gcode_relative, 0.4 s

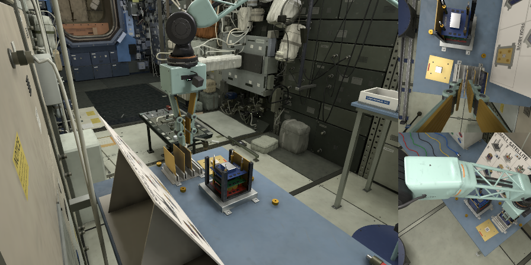R 915 -451 953, 0 0 -100, 100 0 0, 13. Camera 1262 250 1327, -45 -79 -42, -87 50 -1

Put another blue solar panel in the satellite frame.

G91 G1 X0.2 Y-0.2 Z-17.6
